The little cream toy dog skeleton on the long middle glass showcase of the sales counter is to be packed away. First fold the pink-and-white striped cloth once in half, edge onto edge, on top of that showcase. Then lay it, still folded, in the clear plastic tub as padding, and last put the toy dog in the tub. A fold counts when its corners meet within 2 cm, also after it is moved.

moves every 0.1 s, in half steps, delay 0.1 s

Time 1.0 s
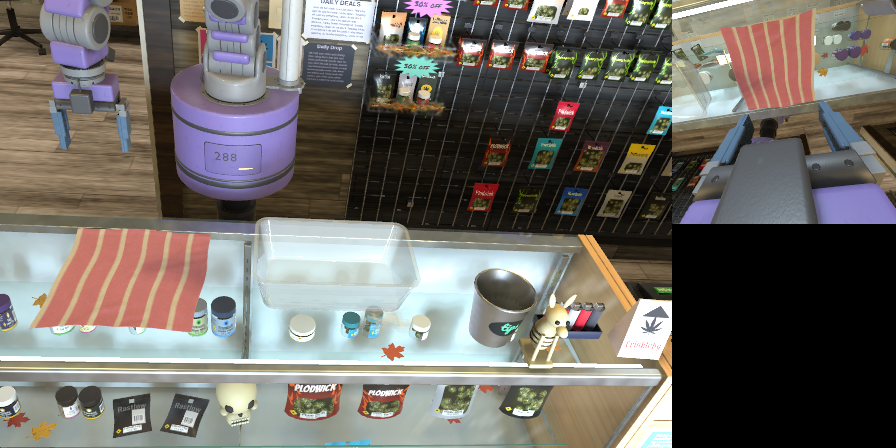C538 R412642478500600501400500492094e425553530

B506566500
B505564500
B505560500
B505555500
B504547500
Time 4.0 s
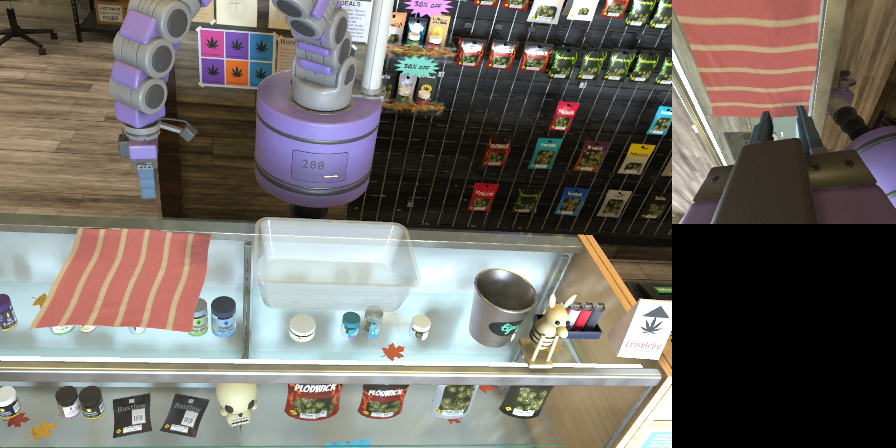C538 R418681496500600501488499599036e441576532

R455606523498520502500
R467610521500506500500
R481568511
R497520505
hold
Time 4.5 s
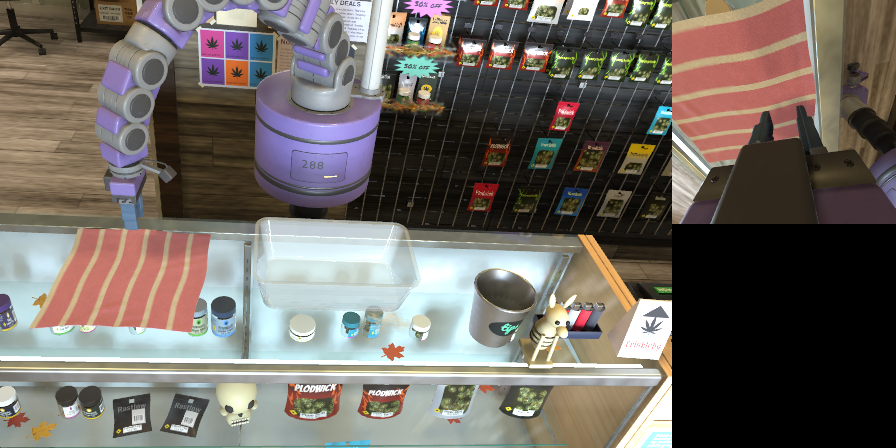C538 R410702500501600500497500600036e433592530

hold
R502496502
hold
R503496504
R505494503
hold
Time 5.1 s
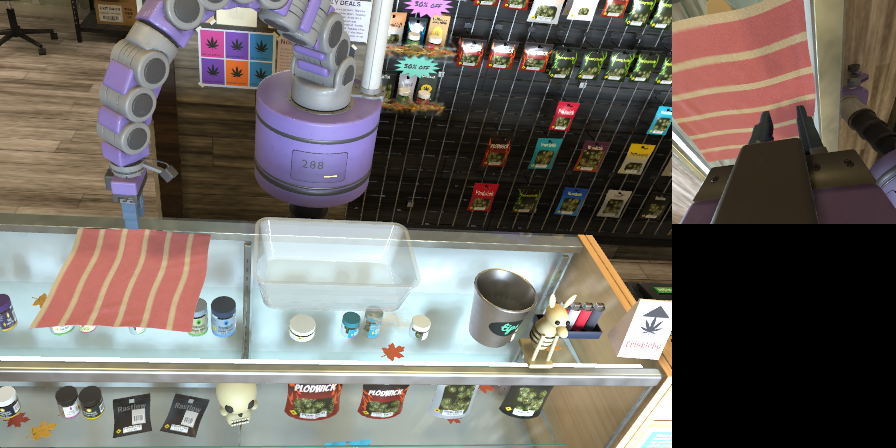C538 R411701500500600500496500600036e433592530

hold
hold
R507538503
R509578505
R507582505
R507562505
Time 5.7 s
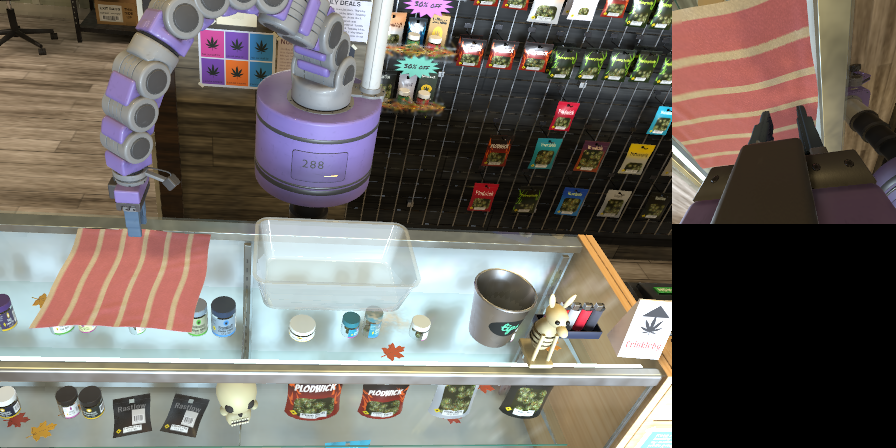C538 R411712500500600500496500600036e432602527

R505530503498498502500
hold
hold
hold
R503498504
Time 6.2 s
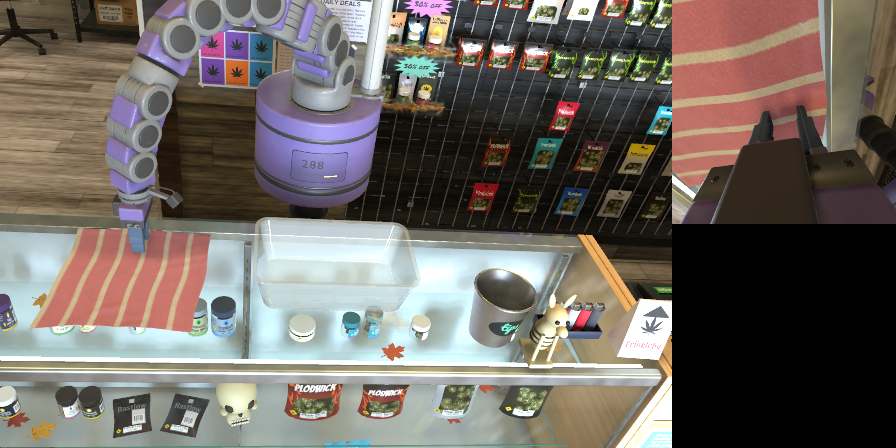C538 R412718500500600500495500600036e431605526

hold
R503500504
hold
hold
R502498502
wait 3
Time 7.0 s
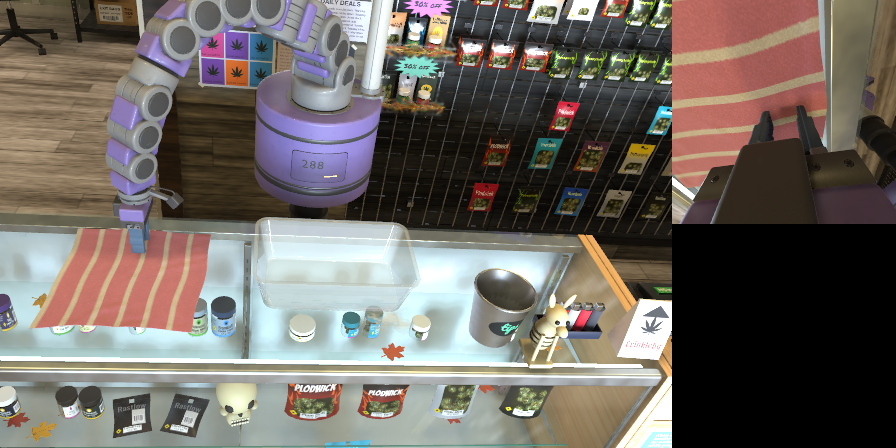C538 R412719500500600500495500600036e431605526

hold
hold
R502498502
hold
R502500502
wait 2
R500498516
R500498538
R498498555
R499498559500498500500
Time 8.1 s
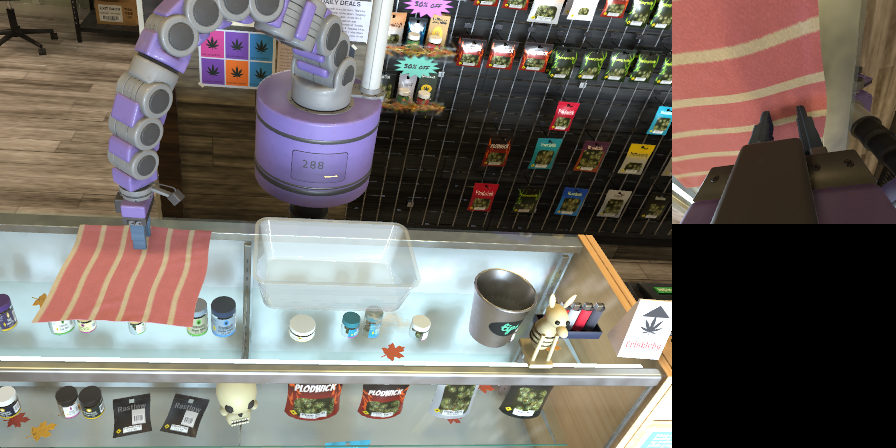C538 R412719507500600500495500600036e429604531

R496498555
R498498557500498500500
R499498545
R499498522
hold
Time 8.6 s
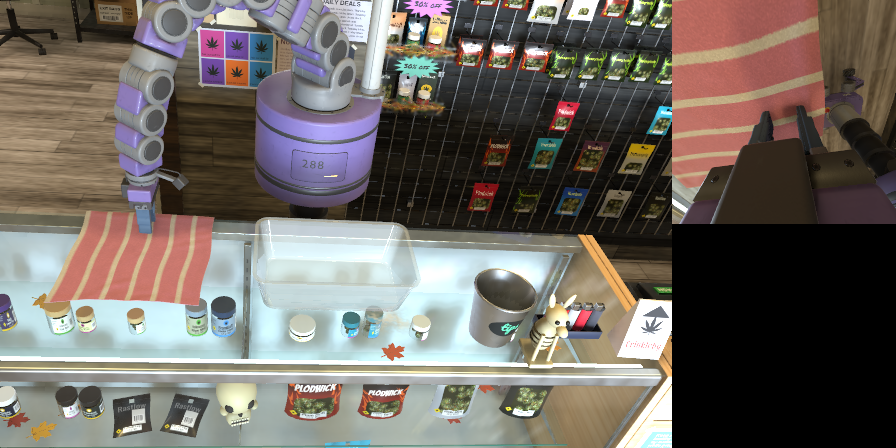C538 R411719519500600500494500600036e426602539

R502498502
hold
R501492508494500499500
R500472528477498497500
R499456549459498496500
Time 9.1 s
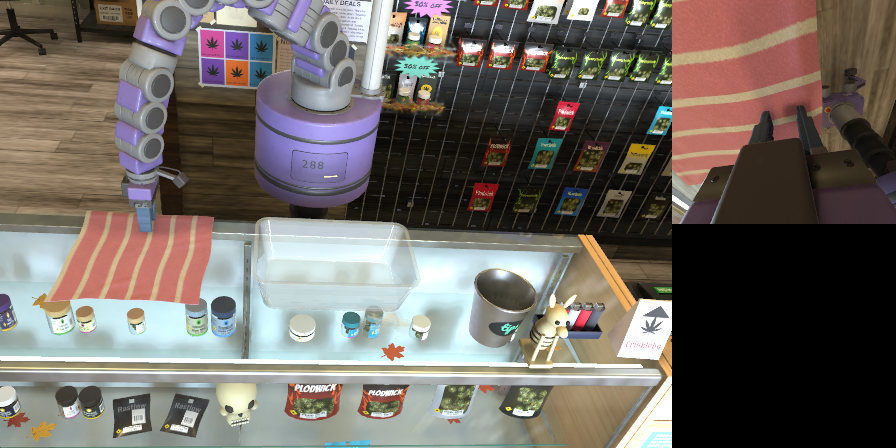C538 R411717521501600494494506600036e423600547

R497462549449500495500
R500484540449500495500
R500494530453500497500
R498494527459500498500e494566651
R498496527465500497500e511564630
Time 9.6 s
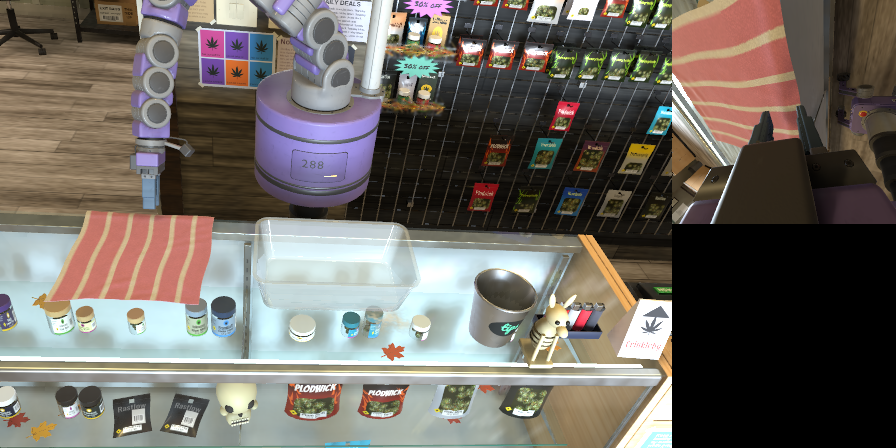C538 R410713531504588452494548587036e416608593

R499498522469500498500e517564605
R503500518473500498500e513550575
R504502516475500498500e501536550
R502502514478498499500e495528537
R502504514476498500500e495532535
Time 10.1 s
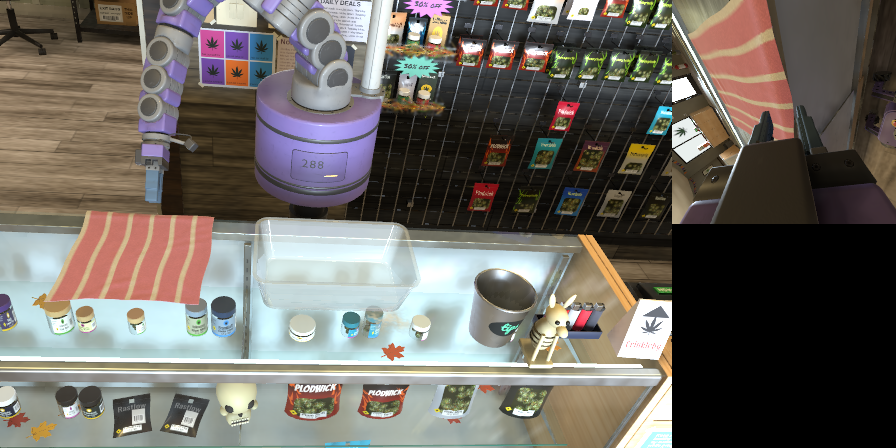C538 R411713535505572431496569572036e418620613

R501510510467498497500e490546530
R501516506461498496500e487564518
R500522502459500498500e487574506
R504520499457500498500e485576492
R502520502459500498500e481578479
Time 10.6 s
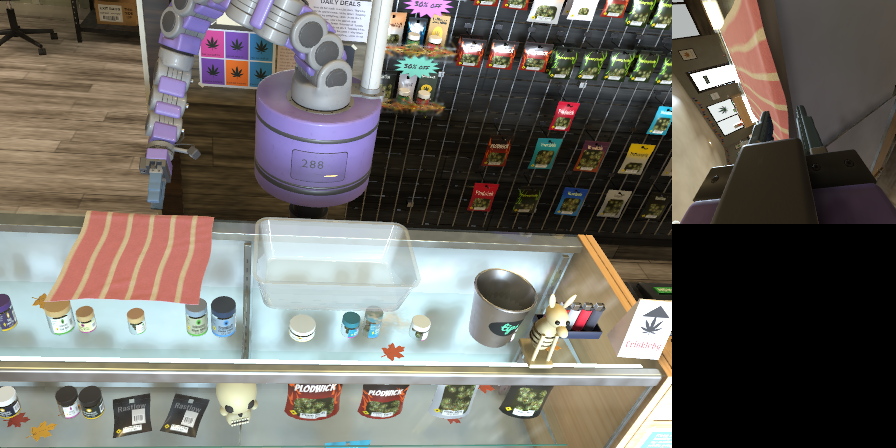C538 R410718536507544410497590543036e415637618

R502514502469500498500e482562476
R502506500486500500500e490530485
hold
hold
hold
hold
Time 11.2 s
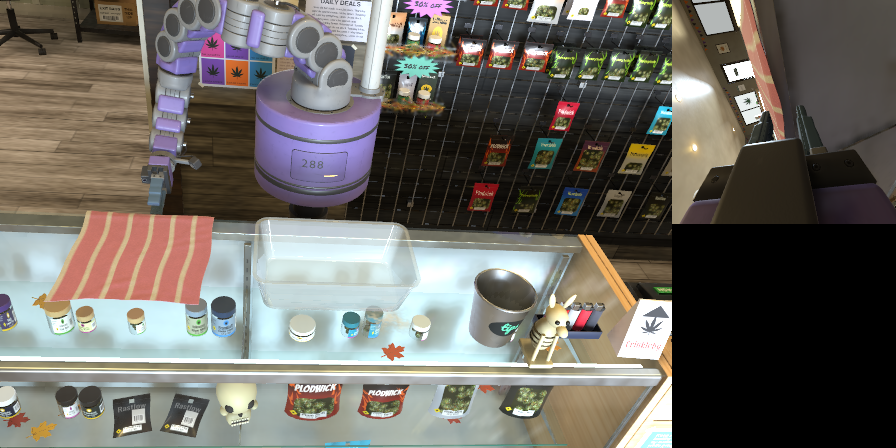C538 R410720536507531405498595531036e413645615

R504498501
hold
R502498502
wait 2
R503498479
R504498461500502500496e485502468
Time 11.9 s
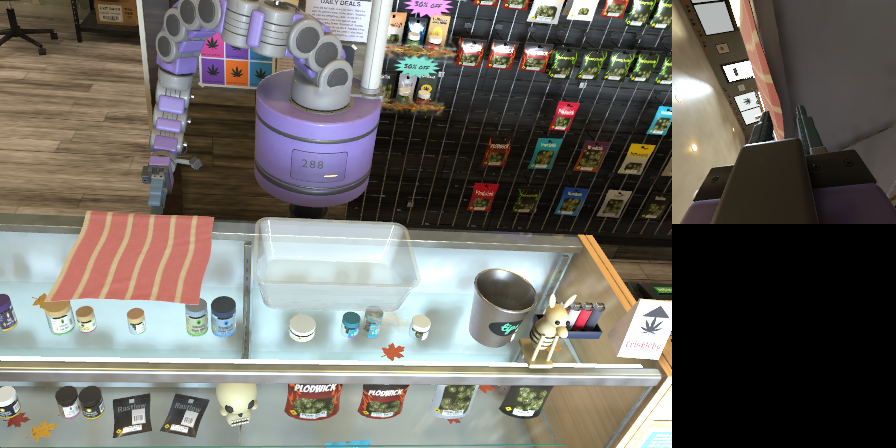C538 R410720535507531405498595531036e413645613

R505496463e482500472
R505494479500500500485e487498480
R504490489e490496489
R504490499500500500486e492496501
R501490506
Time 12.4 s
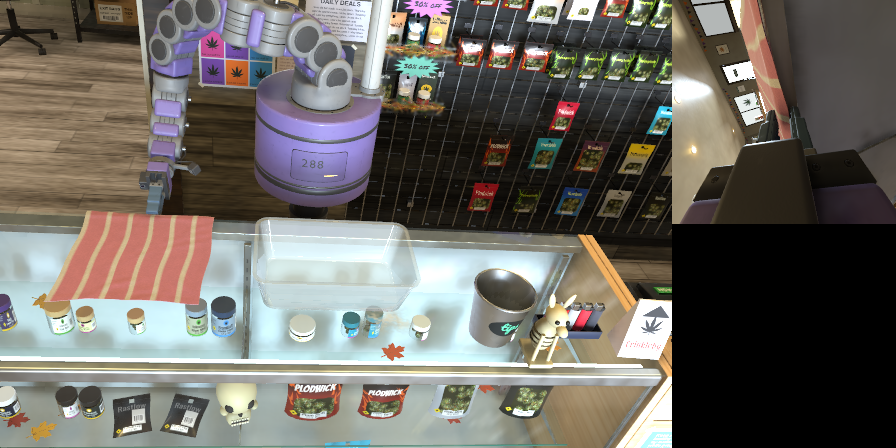C538 R410719529506531405498595531012e410645610

R501490508500500500489
hold
R501496504
hold
hold
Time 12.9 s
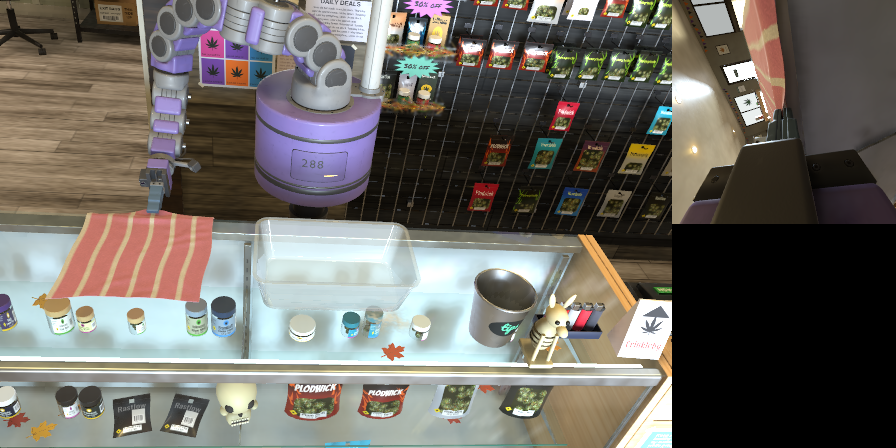C538 R410718530506531405498595531002e410644611

hold
hold
R502488500520500501500e488454498
R502480500543500504500e486404486
R503474506553498504500e490376461
R503478506553498504500
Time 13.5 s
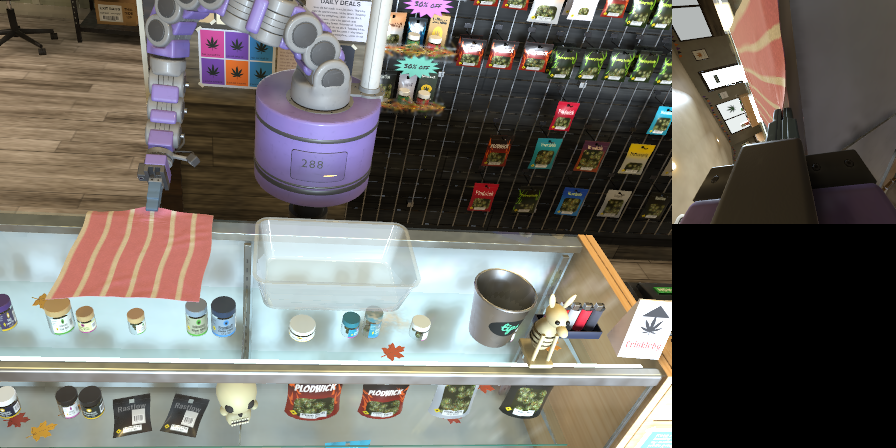C538 R410716530505553416497585553002e409628608

R504486501551498503500
R503490495547498503500
R503490492545500503500
R503488492543500504500
R501486490541500504500
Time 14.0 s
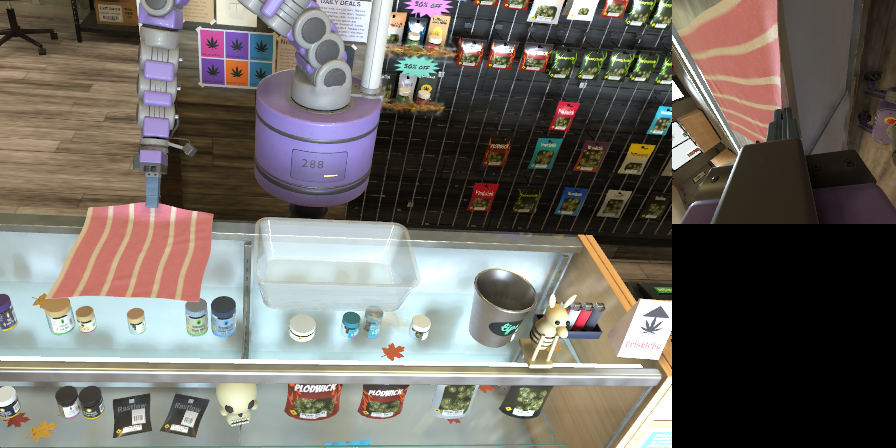C538 R411713529504584446494554584002e412604584

R500492486535500503500e537448365
R501498480527500502500
R501496480525500502500
R503496479525500502500
R505496477523500503500e559498404
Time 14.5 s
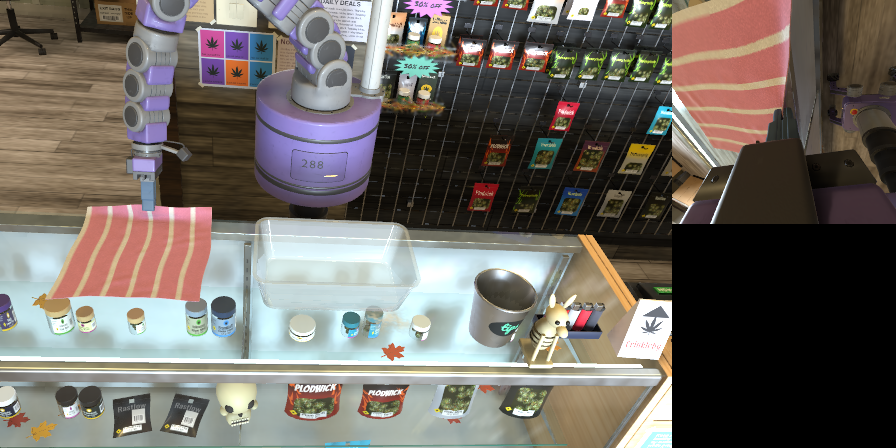C538 R410713524503596471494529596002e425595550

R503494477523500503500
R503494481523500503500
R505496479523500503500
R507500465522502501500
R508502444524502500500e518532459
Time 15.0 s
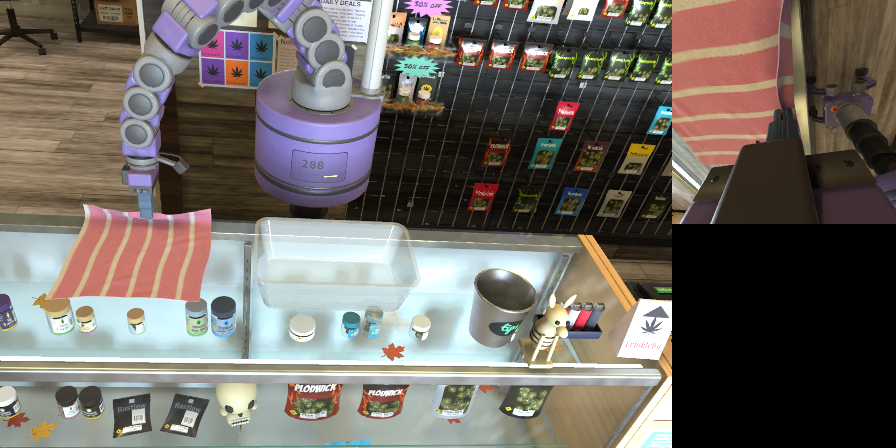C538 R411713517501600494493506600002e442600532

R510504432524500500500e494532460
R506502420520500501500e481534464
R503496396506502501500
R506490374494502501500
R506480366486502498500
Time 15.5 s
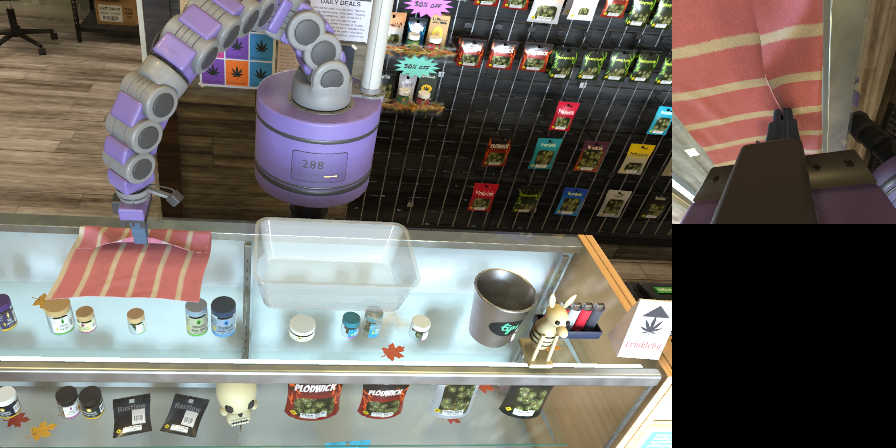C538 R413713491500600508493492599002e439609521

R507476368482502499500
R508490388e479554467
R508506404494500499500
R503520425
R499534454
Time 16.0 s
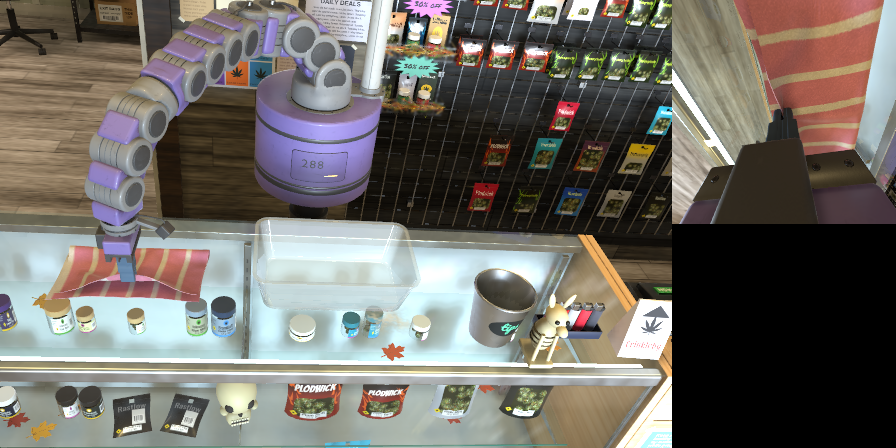C538 R416713461501600500493500600002e435623511

R497532482
R498516498
hold
hold
R500496502
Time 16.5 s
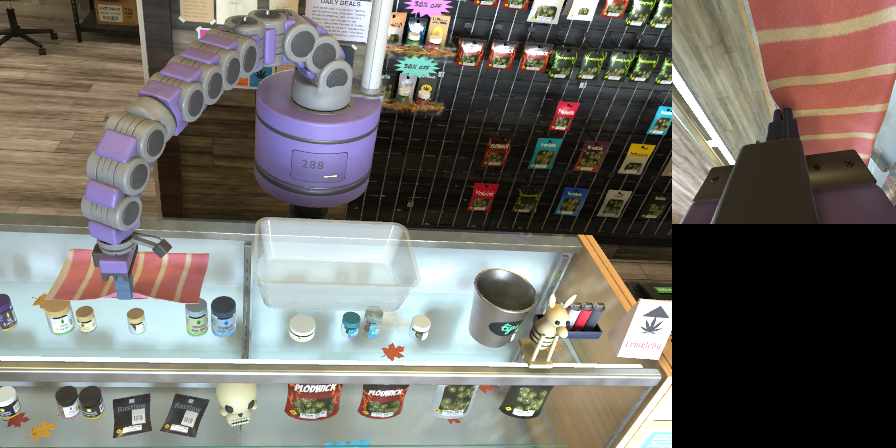C538 R415717459501600499493501600002e435628509

hold
hold
hold
R500494502
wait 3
R502496502500500500524
hold
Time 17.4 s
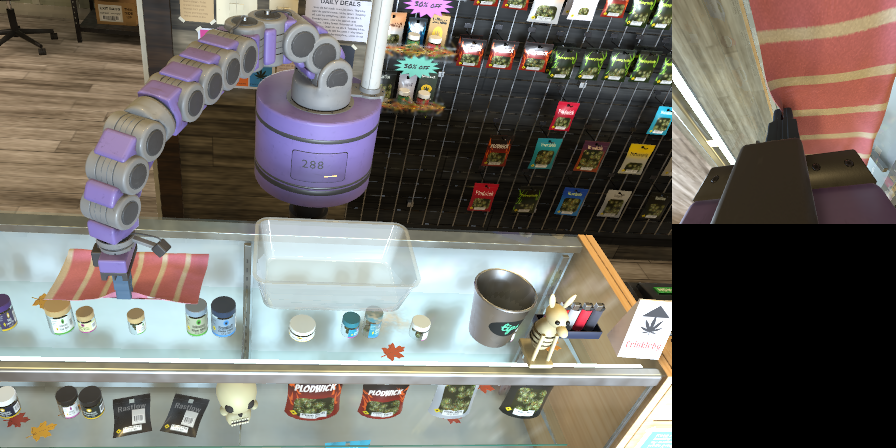C538 R415717459501600499493501600002e435628509

hold
hold
hold
hold
R503492504
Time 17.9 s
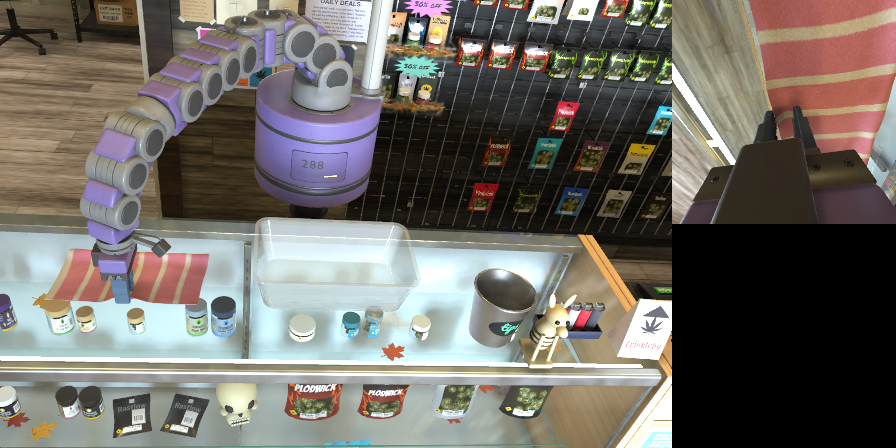C538 R415717459501600500493500600026e435628509

R506456501
R512416498500494502503e507454503
R523424503500472502500e509462509
R534456511500446500505
R541478516500434500500
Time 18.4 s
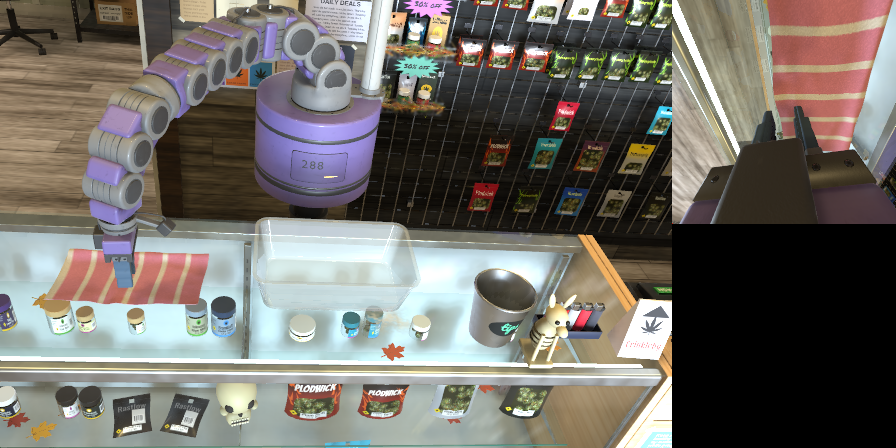C538 R419704459500600499473501596033e438618511

R546486522500432500503
R546486524500432500500
R546484524500430500503e523482517
R546484522502432500500e535466503
R546486524502432500500e544456498
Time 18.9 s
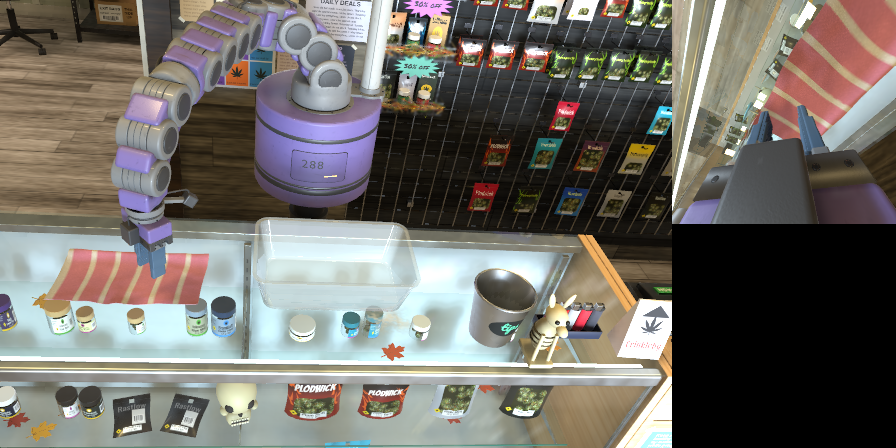C538 R431701465500600500420500560039e445612516

R546486522500432500500e550456497
R546486526500430502506e556460496
R546486522500430502500e557464492
R542486522502434500500e553466490
R527490516500458500500e533480491
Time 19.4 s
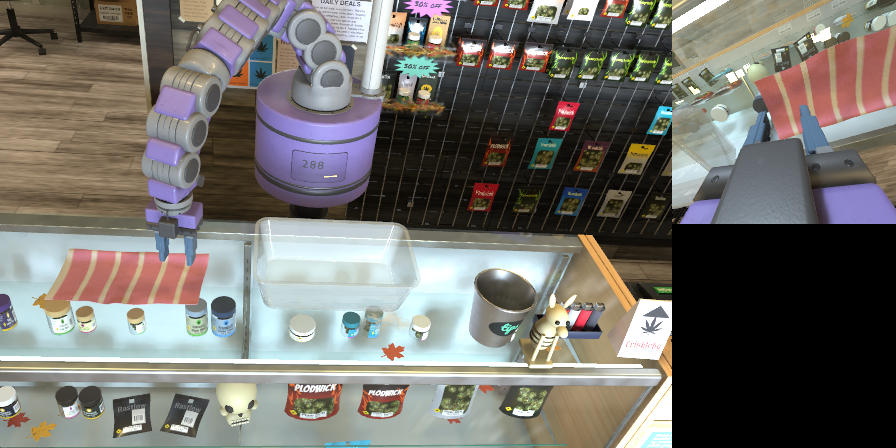C538 R442698470500600500400500501045e461600515

R511492506500484500500
hold
hold
R499530506e496514484
R496560511500500502500e496528474
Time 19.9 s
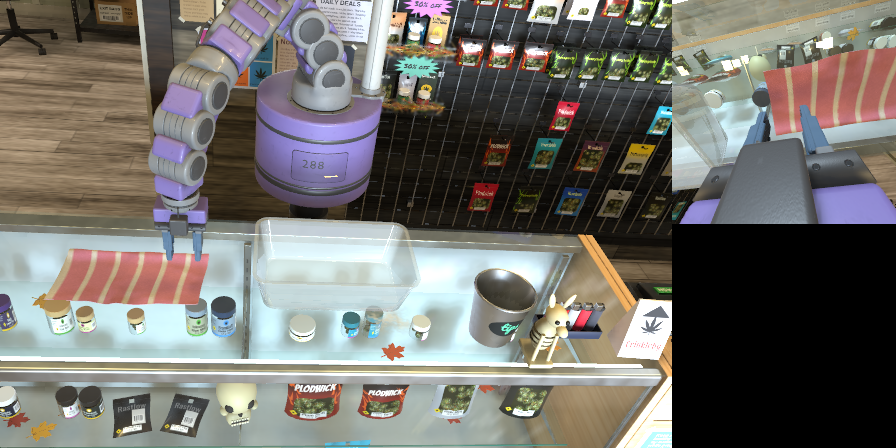C538 R443698470500600499400500494045e462599515

R498572510e492538473
R498566512
R499552506
R501542504
R502522502500500500500
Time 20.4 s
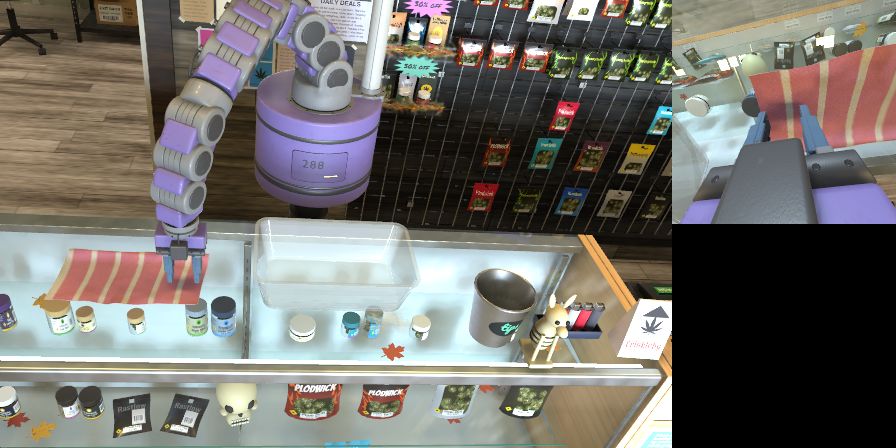C538 R442717472500600500400500494045e459611510

hold
hold
hold
hold
R502500502
R503502504
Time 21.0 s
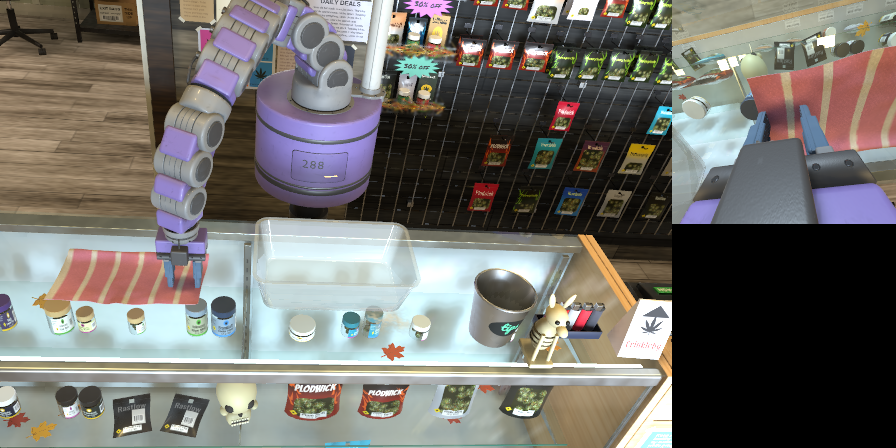C538 R442718472500600500400500494045e459611509

R503502504
R502502502
R502504502
R502504502500500500490
R502502502500500502490
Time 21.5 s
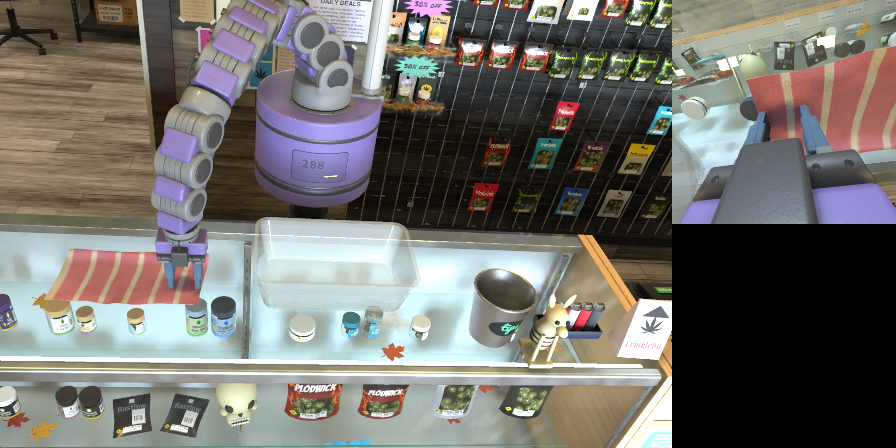C538 R442719472500600500400500494044e458612509

R502502502500500502490
R503504504500500500490
R503504504500500500490
R501504504500500502490
R502504502500500502490
